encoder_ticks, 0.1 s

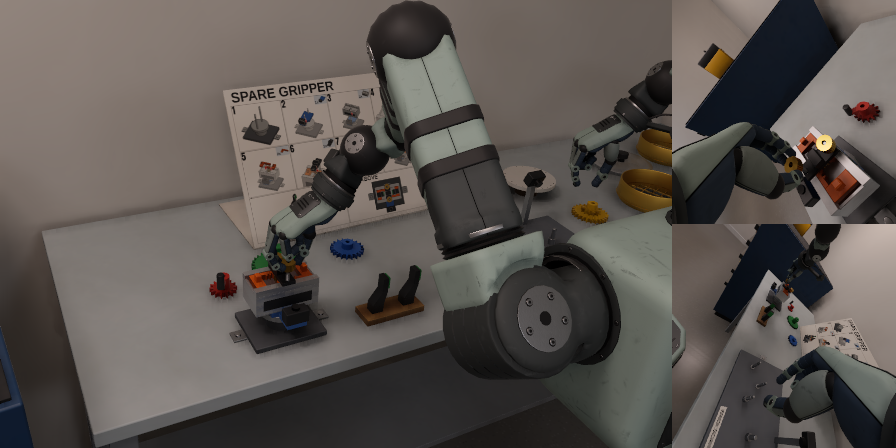R joints 160 64 28 111 45 -38 -100, 430 -282 1018, 0 -1 -100, 42 91 -1, 10, tips 12 23 104, 12 56 105, 5 37 62, -8 34 55. L joints 139 3 27 106 68 -26 72, 472 261 962, 5 3 -100, -1 -100 -3, 15, tips 12 -25 104, 20 -53 105, 5 -53 105, -9 -36 47. Torso joints 693. Base. Camera -292 611 1520, 75 -42 -51, -46 -89 6
3868,2773,2362,3316,2561,1613,912,10,12,23,104,12,56,105,5,37,62,-8,34,55,3626,2084,2357,3257,2826,1747,2871,15,12,-25,104,20,-53,105,5,-53,105,-9,-36,47,693,0,0,2048

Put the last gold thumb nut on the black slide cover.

3868,2773,2362,3316,2561,1613,912,10,12,23,104,12,55,105,5,37,62,-8,34,56,3622,2084,2357,3257,2825,1749,2874,0,13,-34,101,19,-47,103,5,-49,103,-9,-36,47,693,0,0,2048
